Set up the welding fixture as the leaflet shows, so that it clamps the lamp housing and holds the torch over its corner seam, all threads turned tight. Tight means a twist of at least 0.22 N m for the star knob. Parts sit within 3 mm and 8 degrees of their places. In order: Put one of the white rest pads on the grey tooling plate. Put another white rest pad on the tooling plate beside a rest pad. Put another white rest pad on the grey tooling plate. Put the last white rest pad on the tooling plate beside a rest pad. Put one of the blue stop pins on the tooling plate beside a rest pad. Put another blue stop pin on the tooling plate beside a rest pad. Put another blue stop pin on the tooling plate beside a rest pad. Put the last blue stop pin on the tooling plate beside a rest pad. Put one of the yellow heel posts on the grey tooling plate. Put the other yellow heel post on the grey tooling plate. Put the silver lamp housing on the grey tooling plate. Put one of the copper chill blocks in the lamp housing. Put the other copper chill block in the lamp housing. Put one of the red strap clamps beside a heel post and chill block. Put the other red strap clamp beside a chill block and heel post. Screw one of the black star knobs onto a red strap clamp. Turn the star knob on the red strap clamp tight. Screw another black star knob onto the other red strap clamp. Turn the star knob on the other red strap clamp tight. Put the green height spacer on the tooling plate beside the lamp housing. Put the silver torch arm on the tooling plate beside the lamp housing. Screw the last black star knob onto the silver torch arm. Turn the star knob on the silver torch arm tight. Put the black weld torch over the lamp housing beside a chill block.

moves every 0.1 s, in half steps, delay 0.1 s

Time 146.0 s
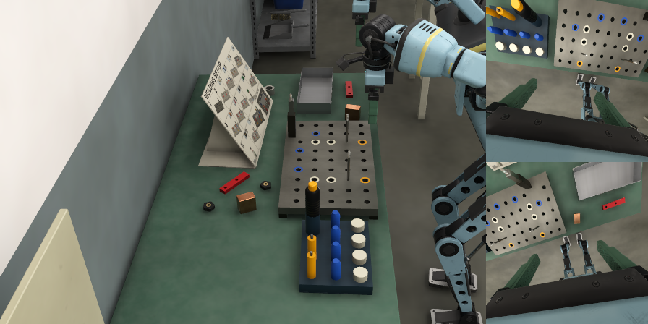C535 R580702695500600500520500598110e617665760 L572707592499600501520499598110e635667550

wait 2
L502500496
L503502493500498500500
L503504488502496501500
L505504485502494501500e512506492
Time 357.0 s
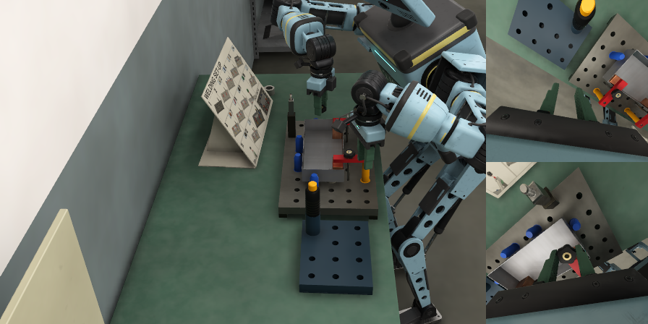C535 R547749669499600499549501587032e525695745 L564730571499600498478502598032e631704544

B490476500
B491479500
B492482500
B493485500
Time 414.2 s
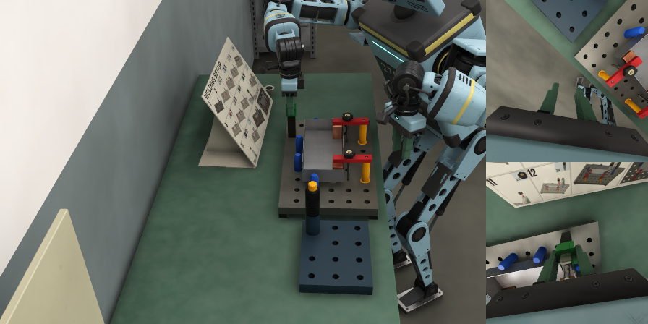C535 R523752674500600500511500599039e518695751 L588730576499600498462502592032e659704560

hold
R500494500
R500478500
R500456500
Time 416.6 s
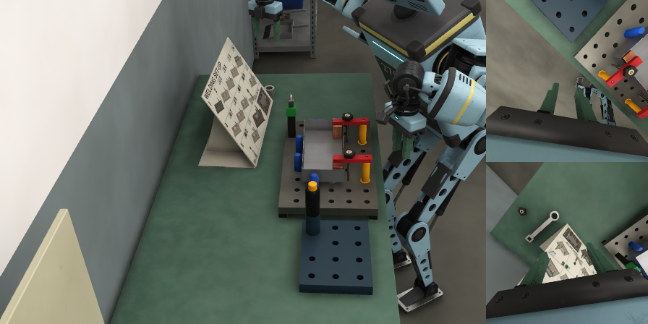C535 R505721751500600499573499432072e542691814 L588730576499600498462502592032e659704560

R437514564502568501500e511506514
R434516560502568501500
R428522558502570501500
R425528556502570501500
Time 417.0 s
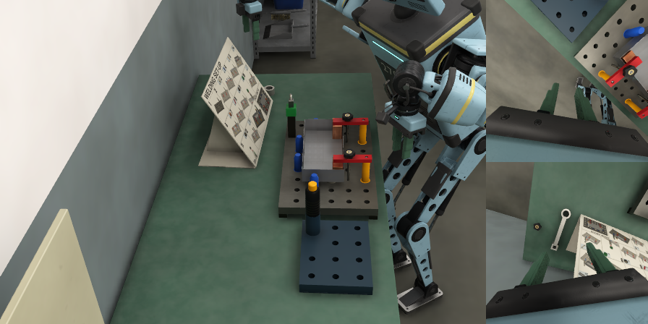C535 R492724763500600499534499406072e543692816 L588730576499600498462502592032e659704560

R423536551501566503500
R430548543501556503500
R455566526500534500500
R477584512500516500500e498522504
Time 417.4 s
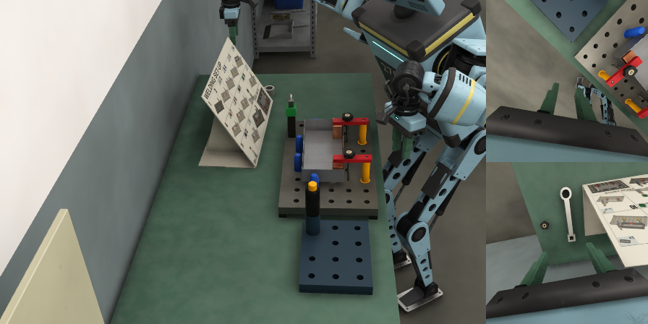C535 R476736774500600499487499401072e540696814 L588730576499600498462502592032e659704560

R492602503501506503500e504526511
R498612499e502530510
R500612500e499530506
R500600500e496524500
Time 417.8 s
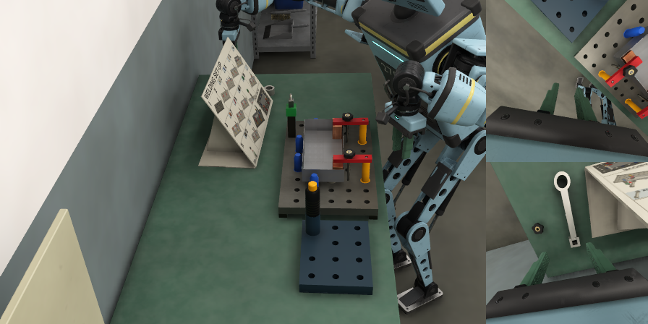C535 R475760774499600500484500401072e540702815 L588730576499600498462502592032e659704560

R500574500
R500548500
R500522500
hold
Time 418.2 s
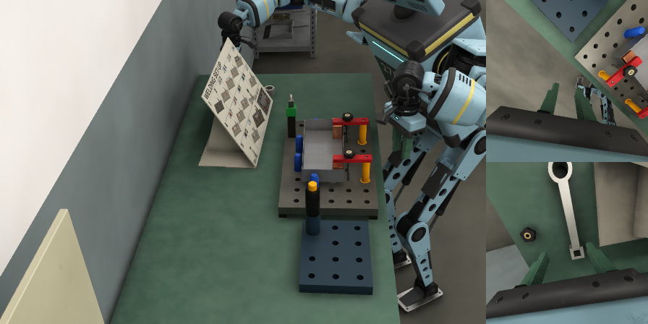C535 R475771774499600500485500401072e540705815 L588730576499600498462502592032e659704560

hold
R500512500
R500528500
R500544500
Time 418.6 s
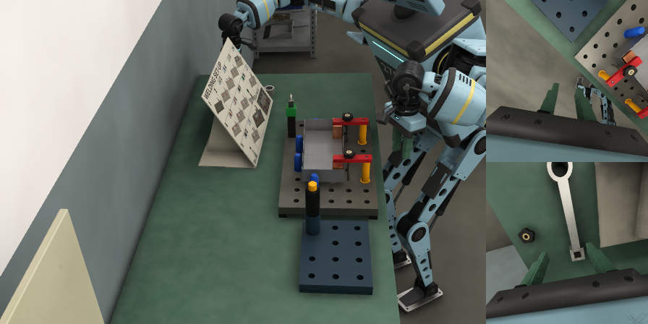C535 R475774774499600500485500401072e539706815 L588730576499600498462502592032e659704560

R500552500
R501546498
R501534498
R500518500500500500500
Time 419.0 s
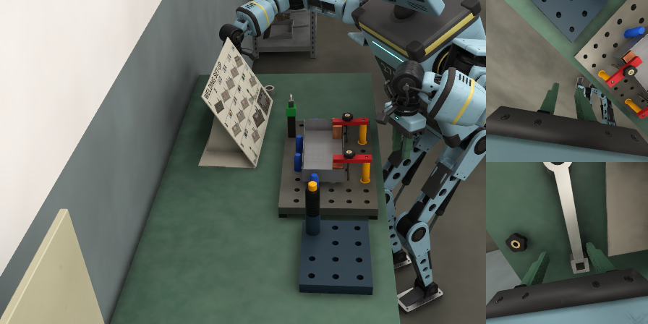C535 R475784774499600500485500401072e538708814 L588730576499600498462502592032e659704560

R500510500
hold
hold
R500500500500500500460
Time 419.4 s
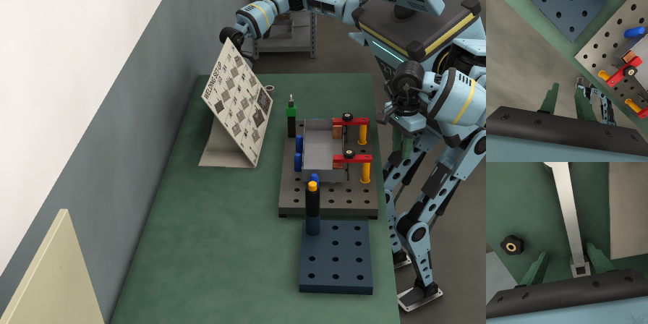C535 R475785774499600500485500401072e538709814 L588730576499600498462502592032e659704560

R500500500500500500460
R500500500500500500460
R500500500500500500460
R500500500500500500471
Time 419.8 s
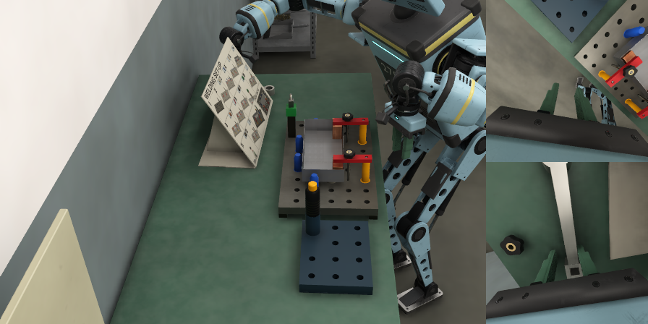C535 R475785774499600500485500401023e538709813 L588730576499600498462502592032e659704560

hold
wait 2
R499496502
R500478500
R500454500
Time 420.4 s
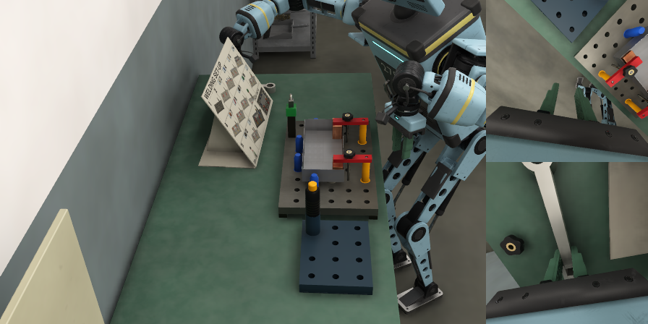C535 R475785774499600500485500401017e538708814 L588730576499600498462502592032e659704560

R501426498
R503404499e508472506 Le502500501
R500392500e507468503
R500388500e504470500
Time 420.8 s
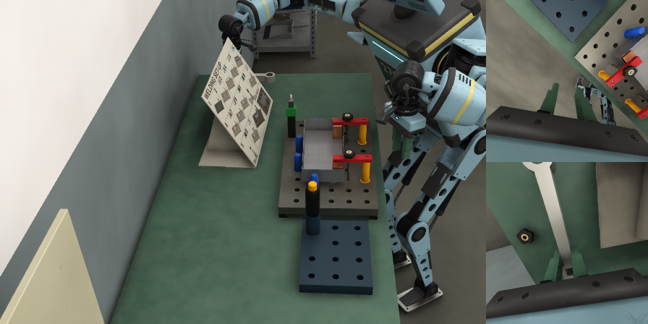C535 R475767774499600500485500401017e540703816 L588730576499600498462502592032e659704560

R500390500e503470497
R503394499e499472493
R506398496e498468490
R515410491
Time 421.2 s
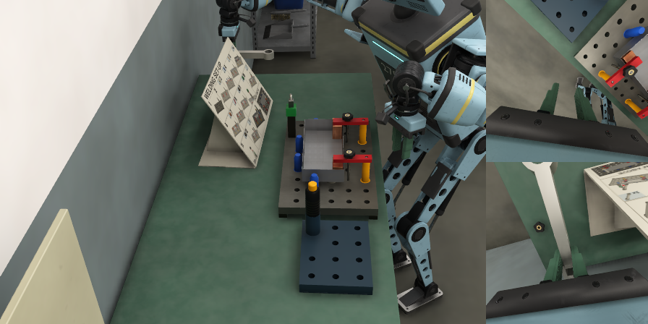C535 R475744774499600500485500401017e541697815 L588730576499600498462502592032e659704560

R539428476
R567446462499500497500
R583458452
R589466443501498498500
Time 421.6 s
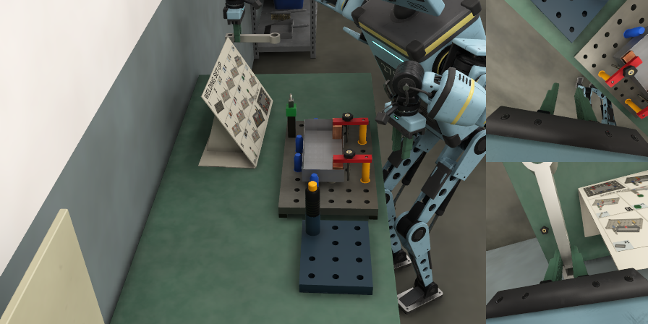C535 R486729768499600500485500401017e543694817 L588730576499600498462502592032e659704560

R587474438
R585480433499498497500e502484496
R582484425e495476487
R577486420e483478475
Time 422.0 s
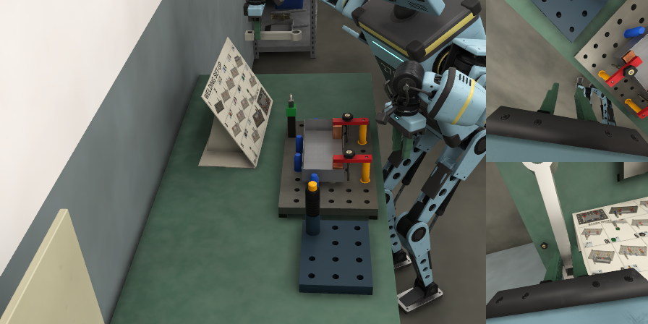C535 R505724754498600500486500401017e544691816 L588730576499600498462502592032e659704560

R571488415499498497500e474478464
R567490409e470470454
R560494404e469460442
R553496401499498497500e467456431
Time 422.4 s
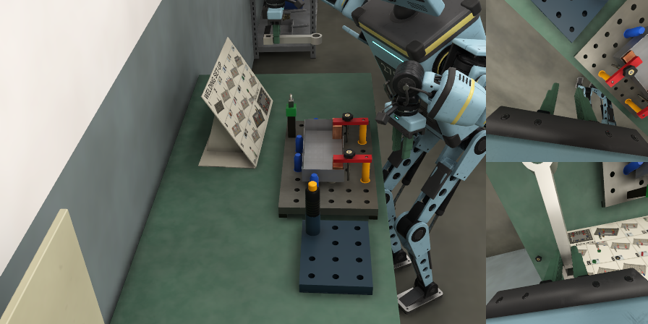C535 R520721735499600500487500401017e538684806 L588730576499600498462502592032e659704560

R545500400e467460422
R538502394e467462411
R531504391498498499500e471464404
R523506390e476470397
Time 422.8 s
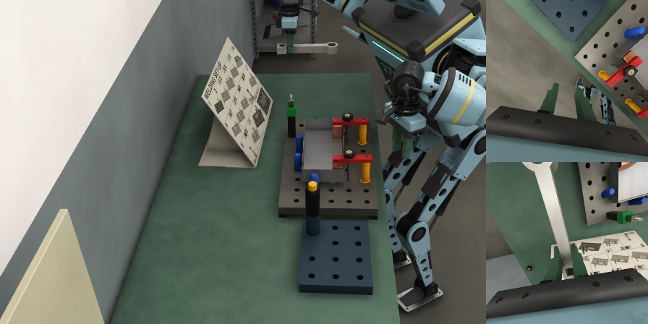C535 R529721713499600500488500401017e531675787 L588730576499600498462502592032e659704560

R517510389e479478394
R511516391498498499500e484486394
R505522391
R501532395
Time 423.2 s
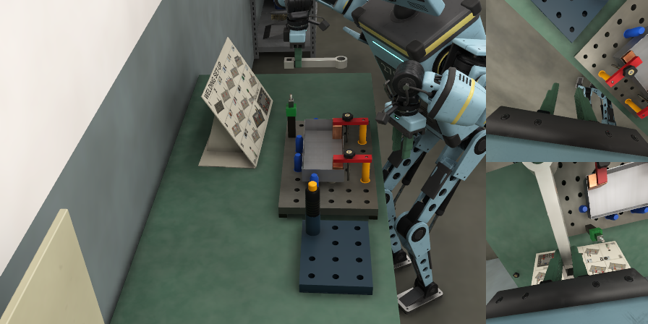C535 R532724690499600500489500401017e527672763 L588730576499600498462502592032e659704560

R496544415
R496554441
R497556468
R499548488
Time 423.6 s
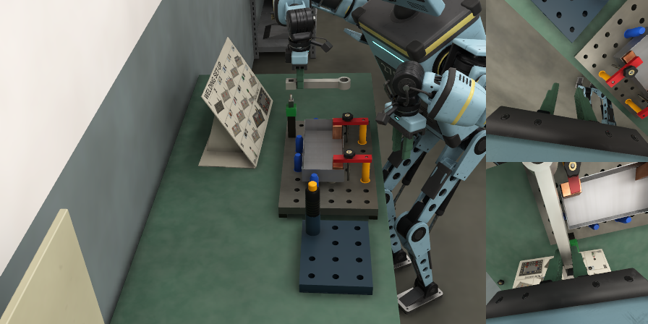C535 R531734673499600500489500401017e525676750 L588730576499600498462502592032e659704560

R500528500
hold
hold
hold
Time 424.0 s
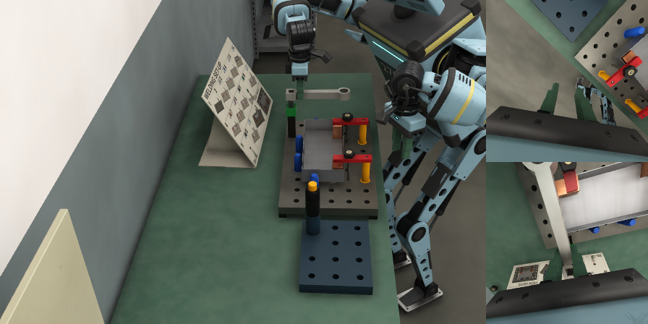C535 R531739673499600499489499401017e524678750 L588730576499600498462502592032e659704560

R498500499501500498500
R498502499
R497504501
R499506502
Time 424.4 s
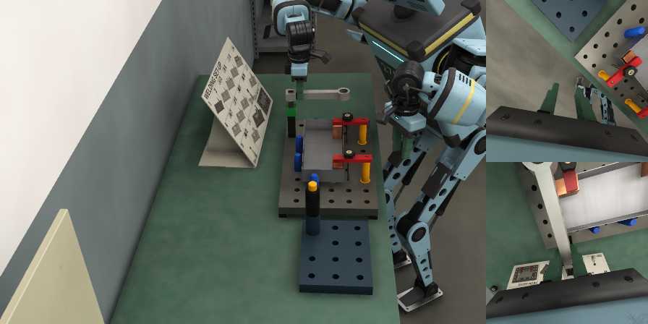C535 R531740673499600500489500401017e524678750 L588730576499600498462502592032e659704560

R500508500
R500510500
R500510500
R500512500
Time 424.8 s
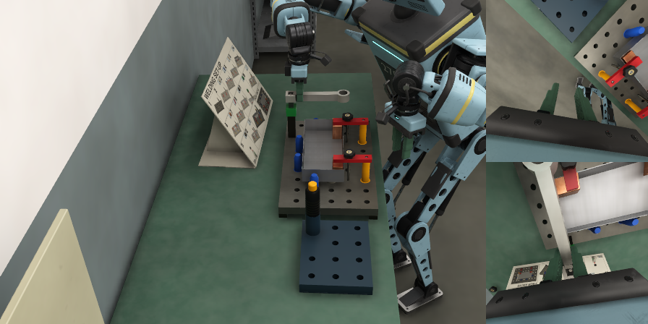C535 R531741673499600500489500401017e524679749 L588730576499600498462502592032e659704560

R498512499
R498510499
R498510499
R498510499
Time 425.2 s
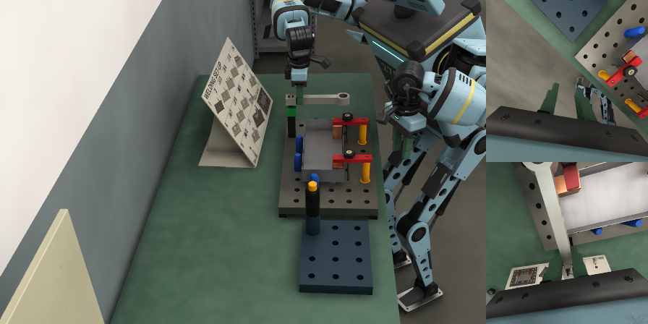C535 R531744673499600500489500401017e523681749 L588730576499600498462502592032e659704560

R498510499
R498510499
R498508499
hold
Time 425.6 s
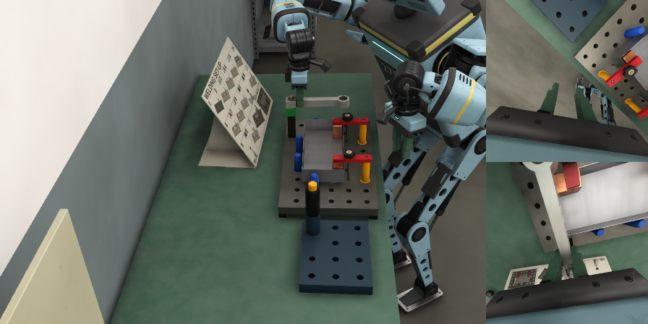C535 R531746673499600500489500401017e523682749 L588730576499600498462502592032e659704560

hold
R498500499500500500510
hold
hold
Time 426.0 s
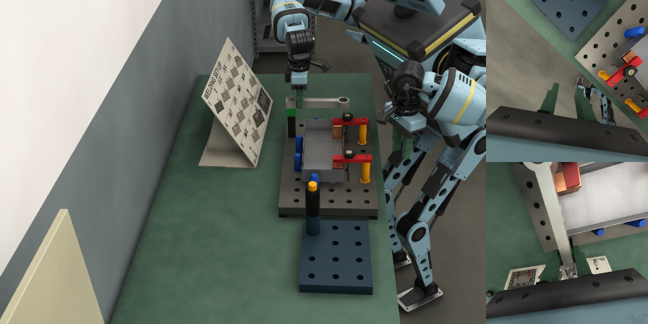C535 R531746673499600500489500401027e523682749 L588730576499600498462502592032e659704560

hold
R502498501
R502482501e505486502
R499460502e510476502
R497444512500496500500
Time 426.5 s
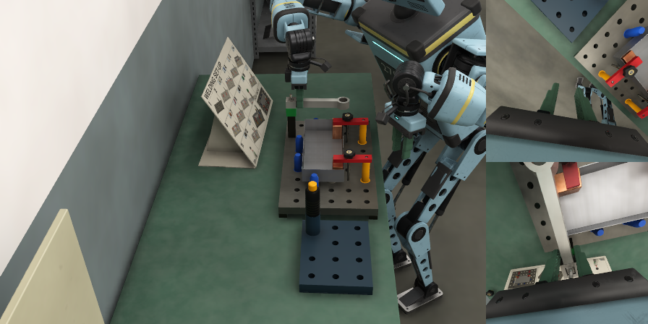C535 R531744673499600500489500401027e524679749 L588730576499600498462502592032e659704560

R490438526500492500500
R479448556501486498500
R470464583501480498500
R466478596500476500500
